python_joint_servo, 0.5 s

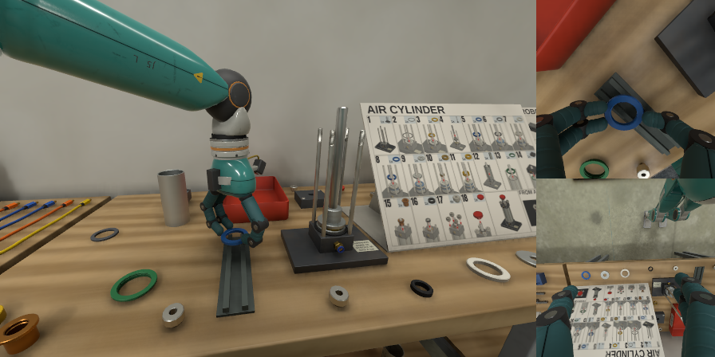R joints 18 143 -3 106 -37 85 102, 306 -393 362, 2 0 -100, 0 100 0, 126, tips 0 -75 146, 12 74 147, -12 74 147. L joints 96 22 -91 62 -80 74 -80, 524 -4 32, -1 0 -100, -74 -67 1, 40, tips 0 28 130, 12 -29 131, -12 -29 131. Torso joints 488. Base. Head -9 17. Camera 201 -14 241, 94 -14 -30, -15 -99 0
right.servo_j([0.317, 2.504, -0.059, 1.842, -0.643, 1.488, 1.779])
right.gripper.move(0.126)
right.move_thumb(0.000, -0.075, 0.146)
right.move_index(0.012, 0.074, 0.147)
right.move_middle(-0.012, 0.074, 0.147)
left.servo_j([1.671, 0.383, -1.592, 1.080, -1.404, 1.291, -1.401])
left.gripper.move(0.040)
left.move_thumb(0.000, 0.028, 0.130)
left.move_index(0.012, -0.029, 0.131)
left.move_middle(-0.012, -0.029, 0.131)
torso.move(0.488)
base.move(0.000, 0.000, 0.000)
head.move(-0.151, 0.300)

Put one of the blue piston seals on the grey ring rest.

left.servo_j([1.647, 0.365, -1.602, 1.057, -1.419, 1.269, -1.409])
left.gripper.move(0.026)
left.move_thumb(0.000, 0.024, 0.129)
left.move_index(0.012, -0.026, 0.130)
left.move_middle(-0.012, -0.026, 0.130)
head.move(-0.153, 0.300)
